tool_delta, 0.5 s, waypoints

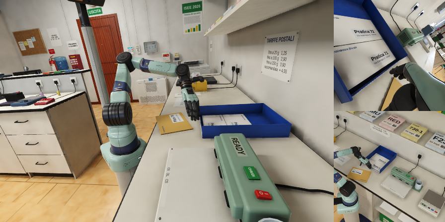R 103 327 760, -10 99 -4, 27 -1 -96, 96, tips 15 -12 123, 21 106 124, 4 106 125, -13 107 122, -28 104 102. Camera 372, -4 36 93, 100 10 0

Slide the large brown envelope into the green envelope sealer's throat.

R500500512500500500500
